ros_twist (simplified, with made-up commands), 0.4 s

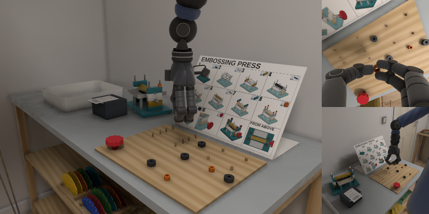R 626 -399 111, 0 0 -100, -45 -90 0, 2, tips 0 -14 158, 15 12 160, -15 10 159. Base. Camera 107 -975 389, 58 76 -29, 79 -61 0

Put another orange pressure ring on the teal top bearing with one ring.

twist: {linear: {x: 0.075, y: 0.216, z: 0.049}, angular: {x: 0.00, y: 0.00, z: 0.00}}
gripper: {position: 0.000}
thumb: {thumb_x: 0.000, thumb_y: 0.000, thumb_z: 0.000}
index: {index_x: 0.000, index_y: 0.000, index_z: 0.000}
middle: {middle_x: 0.000, middle_y: 0.000, middle_z: 0.000}
cmd_vel: {linear: {x: 0.000, y: 0.000}, angular: {z: 0.000}}
